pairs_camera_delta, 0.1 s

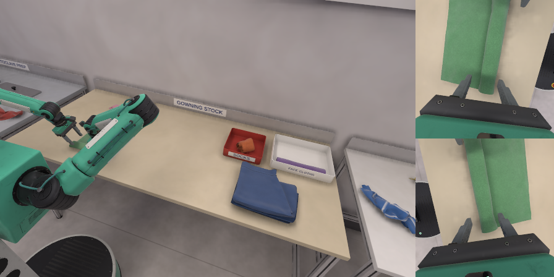R -592 51 1216, -22 57 79, 30 -73 61, 61. L -759 0 1260, 21 68 70, -31 73 -61, 61. Base. Camera 901, 7 -78 -62

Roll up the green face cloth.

R: position x=+0 y=+0 z=+0 | L: position x=-2 y=+5 z=-5 rotation rx=+0.7 ry=+0.1 rz=-0.4
